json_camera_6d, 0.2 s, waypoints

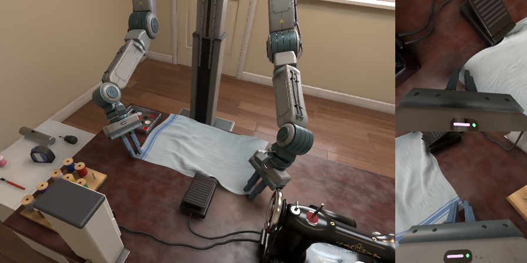R -208 71 765, 41 90 17, -73 43 -53, 14. L 158 180 677, -43 77 47, -42 -63 65, 16. Camera 597, 5 -74 -68
{"right": {"position": [-0.208, 0.071, 0.765], "rotation": [0.547, -0.090, -0.832, -0.731, 0.433, -0.528], "gripper": 0.014}, "left": {"position": [0.158, 0.180, 0.677], "rotation": [-0.798, -0.088, -0.596, -0.419, -0.629, 0.655], "gripper": 0.016}}

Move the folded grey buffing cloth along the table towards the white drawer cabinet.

{"right": {"position": [-0.205, 0.069, 0.768], "rotation": [0.547, -0.090, -0.832, -0.731, 0.433, -0.528], "gripper": 0.000}, "left": {"position": [0.156, 0.178, 0.683], "rotation": [-0.799, -0.086, -0.595, -0.420, -0.628, 0.655], "gripper": 0.000}}
